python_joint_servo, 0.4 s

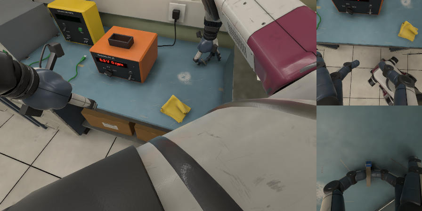R joints 106 11 -39 61 -137 52 -139, 583 -532 3, 0 -6 -100, 0 -100 6, 5, tips 0 -14 128, 23 91 139, 0 9 130, -23 90 139. L joints 111 39 81 133 82 65 -39, 427 46 192, 30 -32 -90, -72 -69 1, 45, tips 0 32 145, 23 -103 129, 0 -31 147, -23 -100 131. Torso joints 233. Camera 125 -33 505, 52 -26 -82, -45 -89 0
right.servo_j([1.844, 0.189, -0.673, 1.063, -2.395, 0.900, -2.425])
right.gripper.move(0.005)
right.move_thumb(0.000, -0.014, 0.128)
right.move_index(0.023, 0.091, 0.139)
right.move_middle(0.000, 0.009, 0.130)
right.move_ring(-0.023, 0.090, 0.139)
left.servo_j([1.936, 0.687, 1.411, 2.316, 1.432, 1.131, -0.682])
left.gripper.move(0.045)
left.move_thumb(0.000, 0.032, 0.145)
left.move_index(0.023, -0.103, 0.129)
left.move_middle(0.000, -0.031, 0.147)
left.move_ring(-0.023, -0.100, 0.131)
torso.move(0.233)

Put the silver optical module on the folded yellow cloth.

right.servo_j([1.901, 0.158, -0.680, 1.129, -2.400, 0.900, -2.445])
right.gripper.move(0.000)
right.move_thumb(0.000, -0.011, 0.127)
right.move_index(0.023, 0.084, 0.143)
right.move_middle(0.000, 0.002, 0.127)
right.move_ring(-0.023, 0.079, 0.145)
left.servo_j([1.936, 0.688, 1.411, 2.317, 1.432, 1.130, -0.683])
left.move_index(0.023, -0.102, 0.130)
left.move_ring(-0.023, -0.103, 0.128)
